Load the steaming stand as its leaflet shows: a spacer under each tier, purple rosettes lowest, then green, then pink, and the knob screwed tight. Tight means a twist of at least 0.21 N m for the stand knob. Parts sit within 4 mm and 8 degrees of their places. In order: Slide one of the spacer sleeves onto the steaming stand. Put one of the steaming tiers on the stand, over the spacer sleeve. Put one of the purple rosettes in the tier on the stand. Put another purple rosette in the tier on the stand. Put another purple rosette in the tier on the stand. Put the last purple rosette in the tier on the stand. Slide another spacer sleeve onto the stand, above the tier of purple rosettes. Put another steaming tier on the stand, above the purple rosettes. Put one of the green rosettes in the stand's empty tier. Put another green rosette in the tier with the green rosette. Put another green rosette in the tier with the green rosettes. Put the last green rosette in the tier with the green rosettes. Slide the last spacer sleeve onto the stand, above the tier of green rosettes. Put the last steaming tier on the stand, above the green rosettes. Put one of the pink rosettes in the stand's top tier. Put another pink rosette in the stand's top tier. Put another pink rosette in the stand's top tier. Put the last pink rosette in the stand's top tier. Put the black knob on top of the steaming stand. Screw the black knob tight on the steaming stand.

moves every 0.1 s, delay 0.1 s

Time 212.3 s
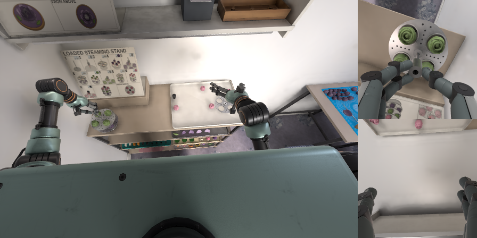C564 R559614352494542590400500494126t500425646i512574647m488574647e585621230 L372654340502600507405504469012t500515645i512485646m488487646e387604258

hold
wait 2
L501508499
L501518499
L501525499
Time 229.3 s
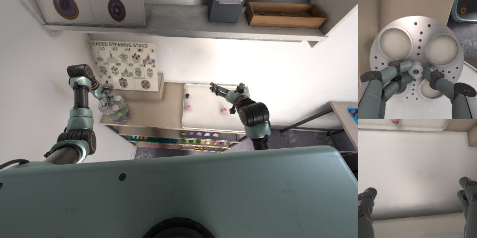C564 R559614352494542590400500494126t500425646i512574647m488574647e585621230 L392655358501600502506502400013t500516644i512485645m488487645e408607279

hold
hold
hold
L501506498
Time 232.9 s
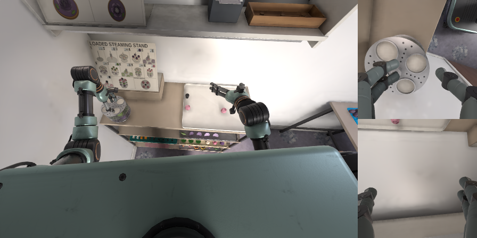C564 R559614352494542590400500494126t500425646i512574647m488574647e585621230 L402649348500600500519500402057t500538645i512463646m488463647e411613272

L500499498
hold
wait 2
B500498497
B500493487
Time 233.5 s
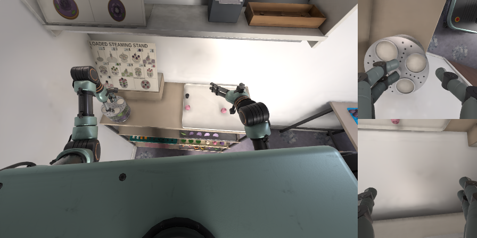C564 R559614352494542590400500494126t500425646i512574647m488574647e585621230 L402650348500600500519500402057t500538645i512463646m488463647e410613272

B499486472
L503498499500500500500 B499479457
B498473445
B498468436
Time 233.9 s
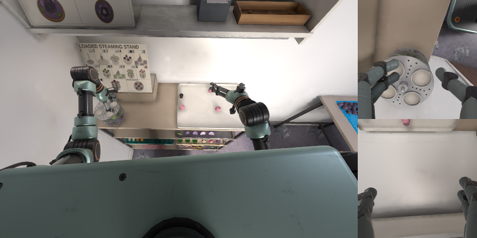C564 R560613352495542590400500494126t500425646i512574647m488574647e589621228 L403650348500600500519500402057t500538645i512463646m488463647e415613274

B496464427
B496462422
B496463424
B497464426
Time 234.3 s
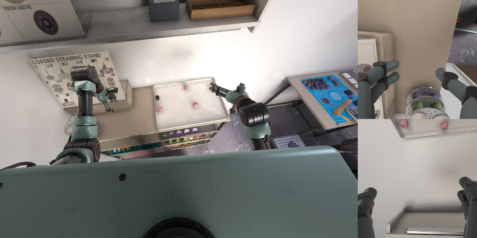C564 R559614352494542590400500494126t500425646i512574647m488574647e587621227 L402650348500600500519500402057t500538645i512463646m488463647e413613274

B497467431
B498471439
B498476451
B499483465
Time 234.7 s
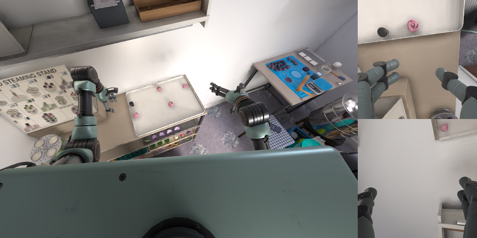C564 R559614352494542590400500494126t500425646i512574647m488574647e585621228 L402649348500600500519500402057t500538645i512463646m488463647e411613273

B499491480
hold
hold
hold
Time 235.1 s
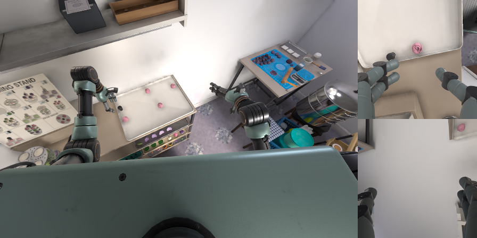C564 R559614352494542590400500494126t500425646i512574647m488574647e583621230 L401649348499600500519500402057t500538645i512463646m488463647e409613272

hold
hold
hold
hold
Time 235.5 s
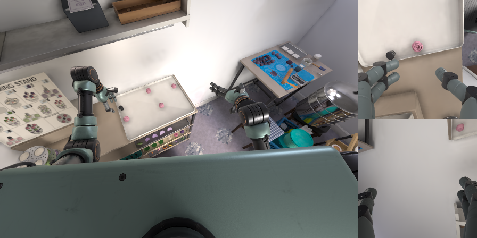C564 R559614352494542590400500494126t500425646i512574647m488574647e585621230 L402650348500600500519500402057t500538645i512463646m488463647e411613272

hold
hold
hold
L500510499
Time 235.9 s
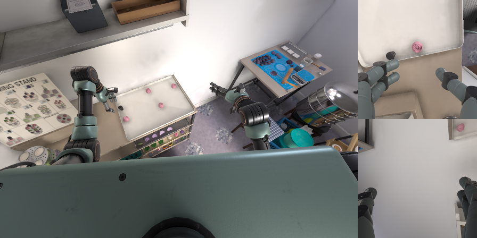C564 R559614352494542590400500494126t500425646i512574647m488574647e585621230 L402650348500600500519500402057t500538645i512463646m488463647e410613272

L501523499
L502536499
L501543500
L501549500
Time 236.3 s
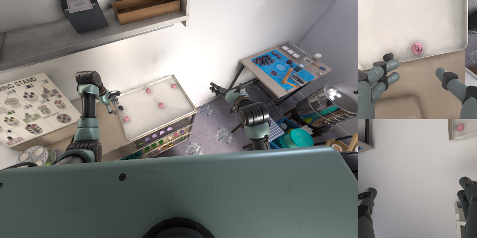C564 R559614352494542590400500494126t500425646i512574647m488574647e585621230 L402658349500600500519500402057t500538645i512463646m488463647e412614271

L501548500
L501548500
L501544500
L500539499
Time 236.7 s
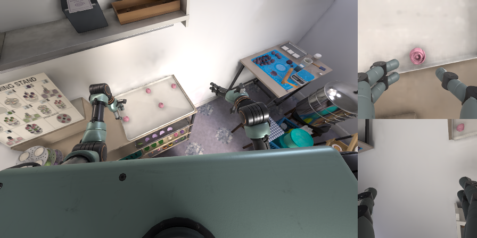C564 R559614352494542590400500494126t500425646i512574647m488574647e585621230 L403681349500600499519499402057t500538645i512463646m488463647e417616271

L500531499
L500524499
L500517499
L500510499
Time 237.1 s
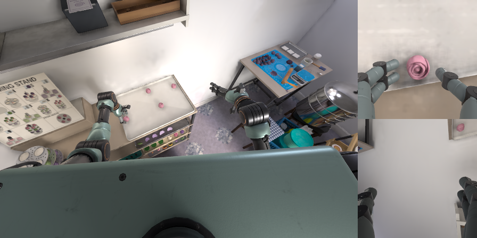C564 R559614352494542590400500494126t500425646i512574647m488574647e585621230 L403694349500600500519500402057t500538645i512463646m488463647e419615274

hold
hold
hold
Lt500492500i500508500m500508500
Lt500488500i500512500m500512500
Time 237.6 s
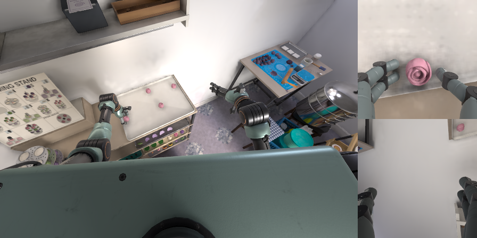C564 R559614352494542590400500494126t500425646i512574647m488574647e585621230 L403695349500600500519500402057t500538645i512463646m488463647e419615274

Lt500488500i500512500m500512500
Lt500498500i500501500m500502500
Lt500495499i500504499m500504499
Lt500491497i500507498m500507498
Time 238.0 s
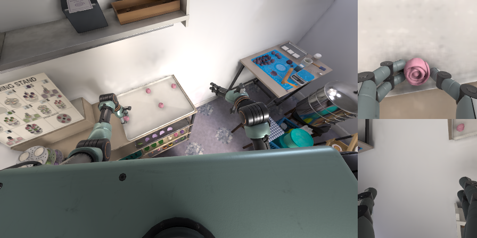C564 R559614352494542590400500494126t500425646i512574647m488574647e585621230 L403695349500600500519500402038t500528646i512473647m488473647e419615274

Lt500488497i500509498m500509498
hold
L500492499i500508498m500508498
L500481499i500509498
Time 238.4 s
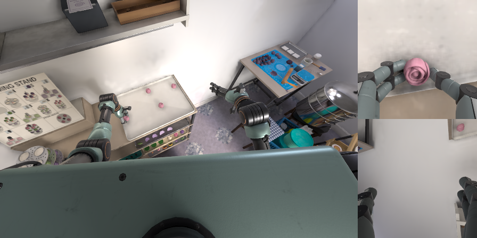C564 R559614352494542590400500494126t500425646i512574647m488574647e585621230 L403695349500600500519500402033t500525645i512474646m488475646e419615274

L498470496500501500500
L496462492500503500500
L492458485500507500500
L488456478500511500500
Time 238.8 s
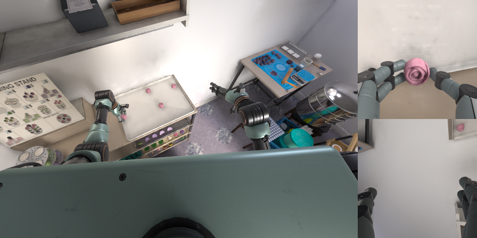C564 R559614352494542590400500494126t500425646i512574647m488574647e585621230 L401683347500600500516500401033t500525645i512475646m488475646e415617267

L486460476500512500500
L488469479499510499500
L493481487499507499500
L497491494
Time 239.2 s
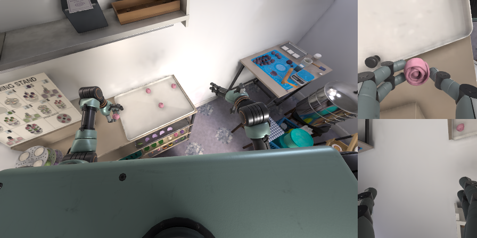C564 R559613352494542590400500494126t500425646i512574647m488574647e585621230 L396668339500600500501500400033t500525645i512475646m488475646e406616260

hold
hold
hold
hold
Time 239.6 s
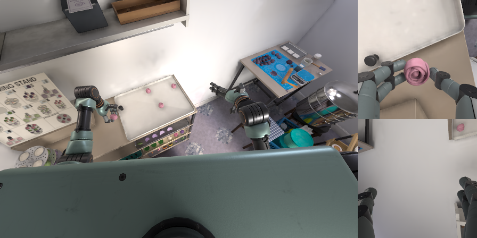C564 R559614352494542590400500494126t500425646i512574647m488574647e585621230 L396667338500600500499500400033t500525645i512475646m488475646e405616259

B500500501
B501504509
B503511524
B505519541
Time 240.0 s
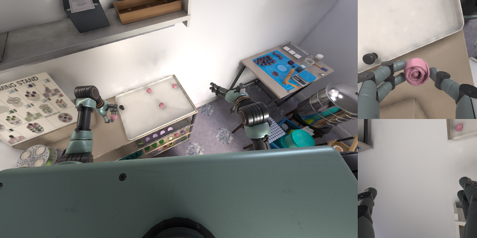C564 R559614352494542590400500494126t500425646i512574647m488574647e583621230 L395667338500600500499500400033t500525645i512475646m488475646e404616260

B506526555
B507532566
B507534571
B507534572
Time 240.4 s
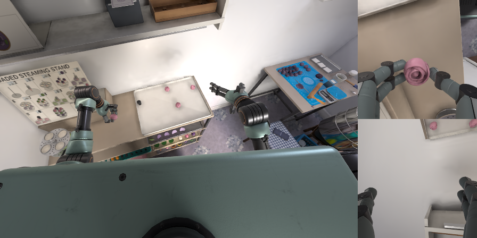C564 R559614352494542590400500494126t500425646i512574647m488574647e586621227 L396667338500600500499500400033t500525645i512475646m488475646e408616261

B506532568
B506527558
B505521546
B503513529
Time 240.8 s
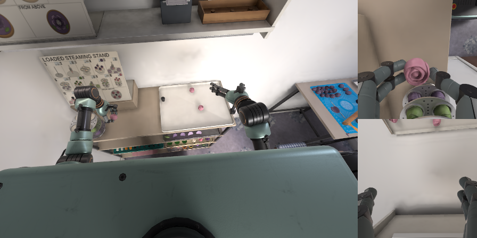C564 R560613352495542590400500494126t500425646i512574647m488574647e587621228 L396667338501600500499500400033t500525645i512475646m488475646e408616260

hold
L504498499500500501500
L504497499
hold
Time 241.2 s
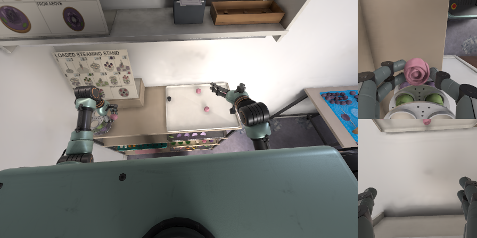C564 R560614352494542590400500494126t500425646i512574647m488574647e586621230 L396667338500600500499500400033t500525645i512475646m488475646e406616259

hold
hold
L498489499
L498476499500501500500
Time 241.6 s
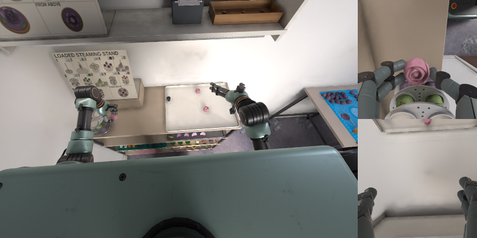C564 R559614352494542590400500494126t500425646i512574647m488574647e585621230 L396666338500600500499500400033t500525645i512475646m488475646e406616259

L490468500500504500500
L477467502500507500500
L462475504500511500500
L451483506500514500500
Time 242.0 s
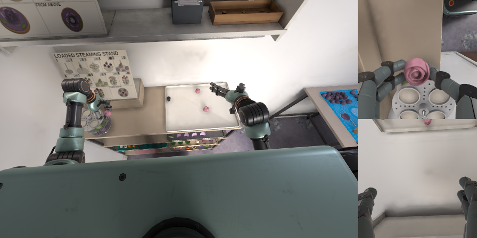C564 R559614352494542590400500494126t500425646i512574647m488574647e584621230 L387654340500600500490500401033t500525645i512475646m488475646e396610262

L446488506500516500500
L445488506500517500500
L447488505500516500500
L450490506500515500500
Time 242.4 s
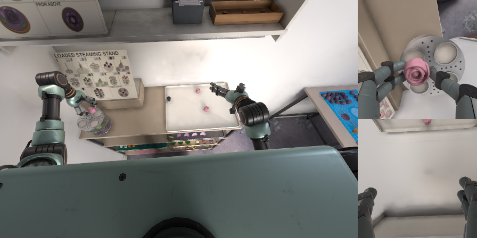C564 R559614352494542590400500494126t500425646i512574647m488574647e585621230 L365650342501600500467500405033t500525645i512475646m488475646e388600267

L461503504500512501500
L472517503501509501500
L487526500
L496525500
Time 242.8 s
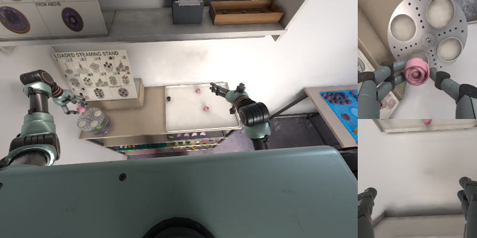C564 R559614352494542590400500494126t500425646i512574647m488574647e585621230 L352655344501600500455500411033t500525645i512475646m488475646e387596273

L501521499500501501500
L502513499
L502506499
hold
